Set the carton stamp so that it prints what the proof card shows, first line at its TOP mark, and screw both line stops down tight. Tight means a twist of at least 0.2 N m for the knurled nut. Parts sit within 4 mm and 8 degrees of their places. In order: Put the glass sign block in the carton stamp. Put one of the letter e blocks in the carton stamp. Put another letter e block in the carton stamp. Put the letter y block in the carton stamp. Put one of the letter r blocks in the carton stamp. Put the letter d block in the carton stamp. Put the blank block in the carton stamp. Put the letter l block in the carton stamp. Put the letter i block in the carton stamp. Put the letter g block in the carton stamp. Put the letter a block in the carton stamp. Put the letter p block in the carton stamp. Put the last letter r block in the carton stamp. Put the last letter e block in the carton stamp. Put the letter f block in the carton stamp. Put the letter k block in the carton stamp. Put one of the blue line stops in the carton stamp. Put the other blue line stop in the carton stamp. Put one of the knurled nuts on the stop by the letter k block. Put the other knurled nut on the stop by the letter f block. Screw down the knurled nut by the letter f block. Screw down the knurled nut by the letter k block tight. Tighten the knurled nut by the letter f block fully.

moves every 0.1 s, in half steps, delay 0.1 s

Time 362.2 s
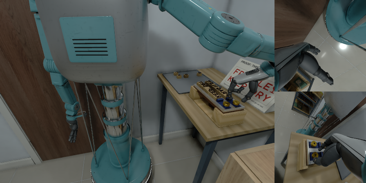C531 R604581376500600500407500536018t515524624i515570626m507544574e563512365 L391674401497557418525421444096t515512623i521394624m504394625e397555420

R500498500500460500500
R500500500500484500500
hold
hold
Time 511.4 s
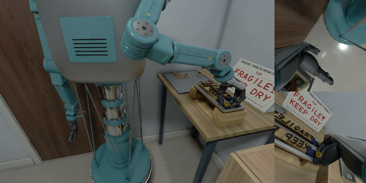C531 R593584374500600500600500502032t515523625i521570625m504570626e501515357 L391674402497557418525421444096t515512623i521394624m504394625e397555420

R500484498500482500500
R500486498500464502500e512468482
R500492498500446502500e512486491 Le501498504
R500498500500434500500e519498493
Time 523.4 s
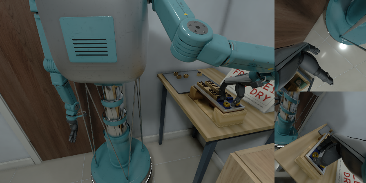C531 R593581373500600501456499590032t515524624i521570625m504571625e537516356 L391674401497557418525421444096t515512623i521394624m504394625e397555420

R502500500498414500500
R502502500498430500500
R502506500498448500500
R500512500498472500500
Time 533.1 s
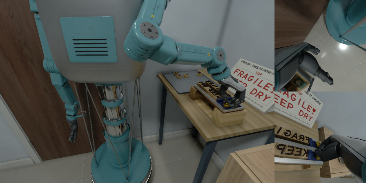C531 R594585374501600501596499472000t526548619i522556623m504560625e504516357 L391674402497557418525421444096t515512623i521394624m504394625e397555419

R495480497498496500500
R493480496500488502500
R495486497500488502500t495510496
Rt495511495i498485494m500497499
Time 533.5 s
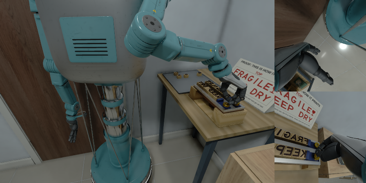C531 R593581374500600500597500475000t524550618i522557624m504552622e505511354 L391674401497557418525421444096t515512623i521394624m504394625e397555420

R500500500500498500500t491486506i499503501m500507504
R500500500t491491505i499498501m500502504
hold
Rt497496502i500500501m500502501
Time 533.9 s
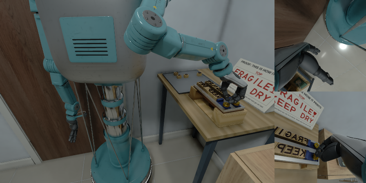C531 R593581374500600500598500478000t518542623i521558625m504554624e505509353 L391674402497557418525421444096t515512623i521394624m504394625e397555420

R500500500500490500500t499489501i500507500m500511500e495504503
R500500500500476500500t500484500i500513500m500515500e491502504
R498500499500460502500t500485500i500513500m500515500e488500503
R498500499500446502500e492498500
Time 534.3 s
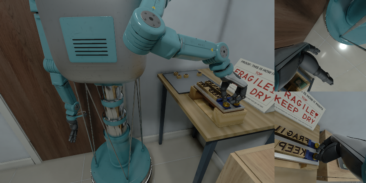C531 R593581374500600500599500486014t515533625i521562625m504561625e504509353 L391674401497557418525421444096t515512623i521394624m504394625e397555420

R498502499500438500500 Le499500496
R500500498500436498500e509496496
R500500498500434500500e516502498 Le501498506
R498500500500434500500e524504496
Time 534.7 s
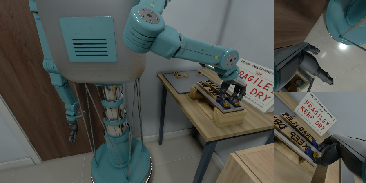C531 R593581373499600500596501528032t515523624i521570626m504570625e504508353 L391674402497557418525421444096t515512623i521394624m504394625e397555419

R498498500501444498500
R499500502502456500500
R500498500500474500500
R500500500500490500500
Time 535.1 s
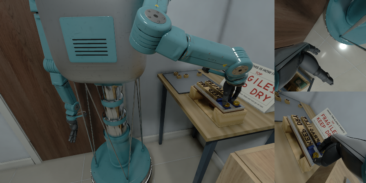C531 R593581373500600501577500564032t515523624i521570626m504571625e509509352 L391674401497557418525421444096t515512623i521394624m504394625e397555420

hold
hold
R500506500500490500500
R500512498500482500500
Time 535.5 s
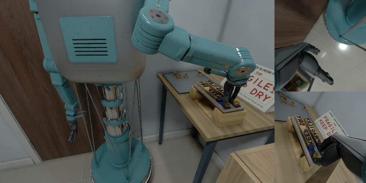C531 R593581373500600501574500567032t515523624i521570626m504571625e510509352 L391674402497557418525421444096t515512623i521394624m504394625e397555420

R500516498500484500500e518500497
R500516500500492500500
R498514500
R498512500
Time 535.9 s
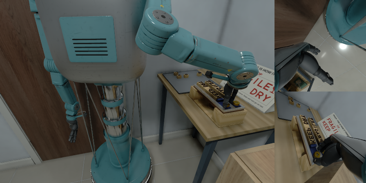C531 R593584373500600501567499574032t515523624i521571626m504571625e513509351 L391674402497557418525421444096t515512623i521394624m504394625e398555421

R500508500e505496497
R500504500 Le498500490
hold
R500504500
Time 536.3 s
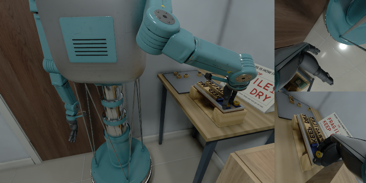C531 R592585373500600501567500574033t515523624i521570626m504571625e513509351 L391674402497557418525421444096t515512623i521394624m504394625e397555419

hold
hold
Rt500505500i500494500m500496500
hold
Rt500506500i500494500m500496500
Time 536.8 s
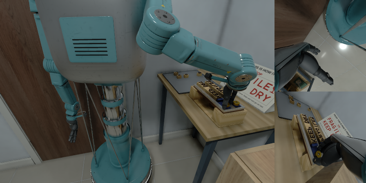C531 R592585373500600501567499574030t515524625i521569626m504569625e513509351 L391674402497557418525421444096t515512623i521394624m504394625e397555420

Rt500505500i500493500m500496501
Rt500505500i500494500m500496501
Rt500506499i500498499m500495500
Rt500501499m500494499
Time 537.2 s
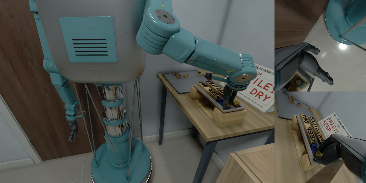C531 R592585373500600501567499574021t515528625i521563626m504564626e513509351 L391674402497557418525421444096t515512623i521394624m504394625e397555420

Ri500500499m500494499
Rt501511497i500490497m500496498
Rt502522493i499484495m500494497
Rt503531489i499480493m500491496
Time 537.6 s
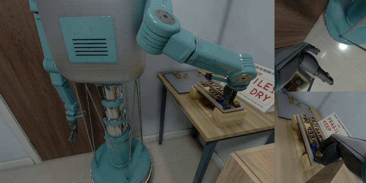C531 R593585373500600500567500575018t515528624i521562625m504561625e513509351 L391674402497557418525421444096t515512623i521394624m504394625e397555420

hold
Rm501491496
Rt502528489
Ri499480492
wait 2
R500502500500510500500
R501502498500524500500
R503502497500530500500e483502504
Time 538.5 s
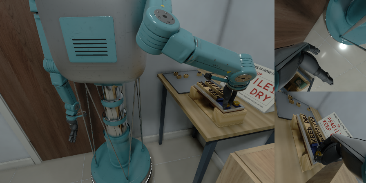C531 R592585373500600501569500573016t515530624i521561625m504561625e513509351 L391674402497557418525421444096t515512623i521394624m504394625e397555420

R503502497500530500500 Le500500500
R505502495500530500500
R504502493500528500500
R504502493498520499500t507528490
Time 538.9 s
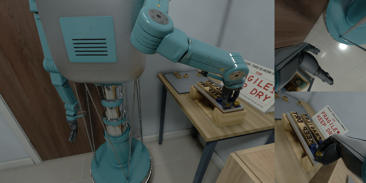C531 R592585373499600501583500556016t512531624i522561625m504562625e509509352 L391674402497557418525421444096t515512623i521394624m504394625e397555420

hold
hold
R504502491500502500500t510528489i498482493
hold
